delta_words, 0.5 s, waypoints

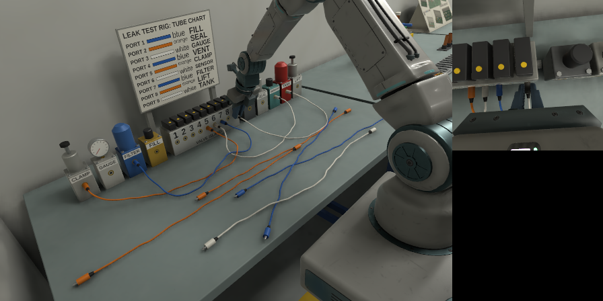R -13 444 968, -28 90 34, 78 0 63, 12. Base. Camera 1353, -6 52 85, 99 12 0

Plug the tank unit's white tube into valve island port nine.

R right 1 up 1 near 2 tipaway 0 open 11 B500500500
